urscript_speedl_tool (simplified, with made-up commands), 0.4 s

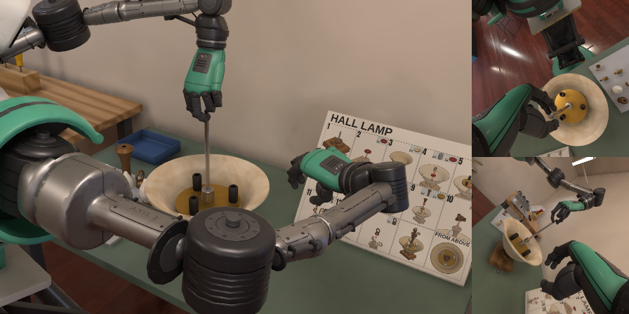R 138 512 826, -10 81 57, -62 -50 60, 28, tips 15 25 124, 24 68 125, 6 69 125, -10 40 66, -21 39 60. L -57 430 1014, 18 91 38, 40 -42 81, 14, tips 15 -32 125, 24 -61 125, 6 -62 126, -10 -41 64, -22 -39 58. Base. Camera 1504, 1 47 88, 100 -1 0

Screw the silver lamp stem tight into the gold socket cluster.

right: speedl(in_tool([0.000, 0.000, 0.000, 0.00, 0.00, 0.00]), a=5)
right: rq_move(179)
right: set_thumb([0.000, 0.000, 0.000])
right: set_index([0.000, 0.000, 0.000])
right: set_middle([0.000, 0.000, 0.000])
right: set_ring([0.000, 0.000, 0.000])
right: set_little([0.000, 0.000, 0.000])
left: speedl(in_tool([0.002, 0.001, -0.001, 0.00, 0.84, -1.82]), a=5)
left: rq_move(219)
left: set_thumb([0.000, 0.000, 0.000])
left: set_index([0.000, 0.000, 0.000])
left: set_middle([0.000, 0.000, 0.000])
left: set_ring([0.000, 0.003, 0.004])
left: set_little([0.002, 0.000, 0.003])
set_base([0.000, 0.000, 0.000])
